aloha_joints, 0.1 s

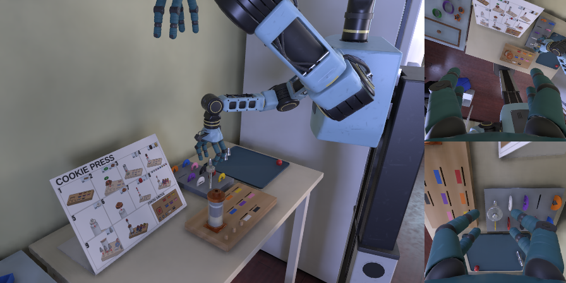R joints 37 28 -51 88 45 -93 60, 477 -158 161, 0 0 -100, 95 -31 0, 51, tips 19 -33 131, 19 34 131, -19 34 131, -19 -35 132. L joints 136 35 -100 76 -56 115 -44, 449 194 669, 0 0 -100, 0 -100 0, 112, tips 19 66 131, 19 -66 131, -19 -66 131, -19 66 131. Torso joints 887. Base. Camera 119 920 745, 28 -87 -41, -95 -32 2
[2.378, 0.604, -1.738, 1.319, -0.980, 2.013, -0.776, 1.00, 0.019, 0.066, 0.131, 0.019, -0.066, 0.131, -0.019, -0.066, 0.131, -0.019, 0.066, 0.131, 0.640, 0.497, -0.889, 1.542, 0.783, -1.626, 1.051, 0.46, 0.019, -0.033, 0.131, 0.019, 0.034, 0.131, -0.019, 0.034, 0.131, -0.019, -0.035, 0.132, 0.887, 0.000, 0.000, 0.000]

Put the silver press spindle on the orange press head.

[2.378, 0.604, -1.738, 1.319, -0.979, 2.013, -0.776, 1.00, 0.019, 0.066, 0.131, 0.019, -0.066, 0.131, -0.019, -0.066, 0.131, -0.019, 0.066, 0.131, 0.618, 0.481, -0.906, 1.489, 0.758, -1.566, 1.034, 0.36, 0.019, -0.027, 0.131, 0.019, 0.029, 0.131, -0.019, 0.029, 0.131, -0.019, -0.030, 0.132, 0.887, 0.000, 0.000, 0.000]
